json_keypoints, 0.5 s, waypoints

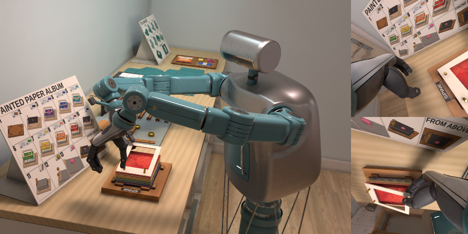R 596 63 97, -38 90 -21, -4 -24 -97, 10, tips 15 34 124, 19 59 125, 5 59 125. L 703 261 121, -19 6 -98, -93 30 20, 50, tips 15 -14 124, 21 -79 125, 4 -79 125. Base. Camera 933 1384 717, -32 -88 -35, -95 31 9
{"right": {"points": [641.7, -44.8, 122.0, 596.9, 67.0, 111.7, 595.7, 59.9, 82.8], "thumb": [14.8, 34.3, 124.2], "index": [19.4, 59.1, 125.4], "middle": [4.9, 59.1, 125.0]}, "left": {"points": [726.3, 253.2, 238.6, 670.4, 271.0, 128.2, 735.8, 250.1, 113.9], "thumb": [15.1, -14.2, 124.1], "index": [21.0, -79.4, 125.2], "middle": [4.4, -79.3, 125.1]}, "base": [0.0, 0.0, 0.000]}

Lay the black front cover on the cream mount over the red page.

{"right": {"points": [628.2, -69.1, 123.4, 583.5, 43.2, 114.8, 582.2, 35.2, 82.6], "thumb": [14.8, 32.7, 124.2], "index": [20.2, 61.1, 125.4], "middle": [3.9, 61.1, 125.0]}, "left": {"points": [726.4, 253.1, 238.3, 670.6, 271.0, 127.9, 735.9, 250.2, 113.7], "thumb": [15.3, -14.0, 124.0], "index": [21.0, -79.4, 125.1], "middle": [4.4, -78.9, 125.1]}}
